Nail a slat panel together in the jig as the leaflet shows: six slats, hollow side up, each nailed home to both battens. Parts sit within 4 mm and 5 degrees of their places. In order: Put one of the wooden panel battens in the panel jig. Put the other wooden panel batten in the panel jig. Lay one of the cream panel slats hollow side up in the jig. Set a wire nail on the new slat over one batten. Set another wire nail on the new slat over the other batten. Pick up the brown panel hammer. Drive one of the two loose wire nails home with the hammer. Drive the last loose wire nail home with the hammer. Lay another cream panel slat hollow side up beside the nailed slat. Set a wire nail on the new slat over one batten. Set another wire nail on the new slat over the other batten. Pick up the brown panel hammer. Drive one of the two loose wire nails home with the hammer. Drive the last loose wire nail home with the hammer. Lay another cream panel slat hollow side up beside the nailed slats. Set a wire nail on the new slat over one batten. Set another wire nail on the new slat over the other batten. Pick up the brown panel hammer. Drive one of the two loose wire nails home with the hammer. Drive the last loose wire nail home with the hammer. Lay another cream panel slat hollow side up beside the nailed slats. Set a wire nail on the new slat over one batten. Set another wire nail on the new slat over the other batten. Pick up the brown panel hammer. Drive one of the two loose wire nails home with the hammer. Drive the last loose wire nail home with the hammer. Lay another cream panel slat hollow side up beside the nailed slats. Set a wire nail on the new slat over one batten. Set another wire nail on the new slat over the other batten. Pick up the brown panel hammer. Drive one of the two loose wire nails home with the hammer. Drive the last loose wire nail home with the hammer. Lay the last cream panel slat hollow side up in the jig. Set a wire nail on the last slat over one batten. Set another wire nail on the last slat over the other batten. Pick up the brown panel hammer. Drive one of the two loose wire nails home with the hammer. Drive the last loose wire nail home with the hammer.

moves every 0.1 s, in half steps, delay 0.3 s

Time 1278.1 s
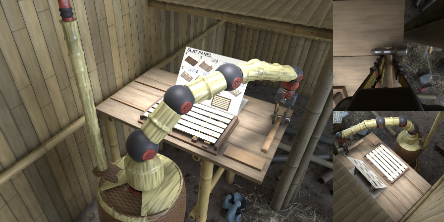C538 R649730526500600500584500445024e558635478

R497474500
R496452499
R488422495504502501500
R474408487507504507500
R460418478514506515500
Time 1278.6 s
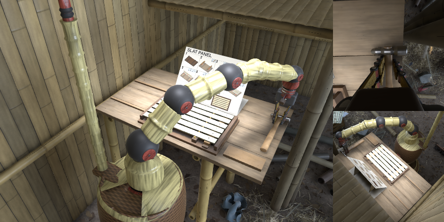C538 R649729526499600500584500445024e558635478

R447438472519508524500
R440454466522510530500e502482459
R437454466522512530500e496482456
R433454465523510528500
R433454465523510528500
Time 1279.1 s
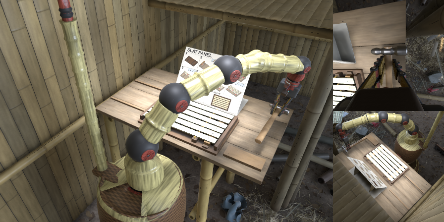C538 R640711521487599511580517442024e554624471

R434456463523510528500
R433460465522510530500
R433462467523510528500
R430466468524512527500
R427470468527514521500
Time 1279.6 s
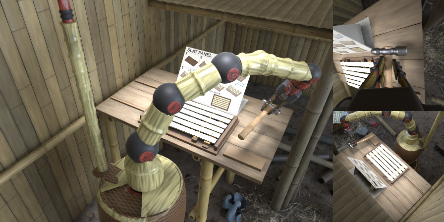C538 R623701512466588533566547441024e549615459

R426472466529516515500
R423474467531518514500
R421478468531518514500
R423482469531518514500
R423484469531518514500
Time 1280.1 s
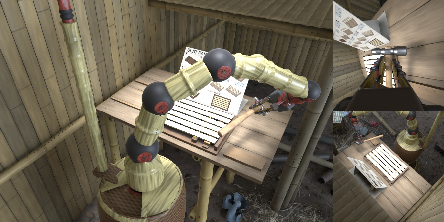C538 R605694504458570558548571449024e540606447

R423484469529516515500
R421482468528516514500
R423482469529518512500
R421482468531518514500
R421484468531516514500
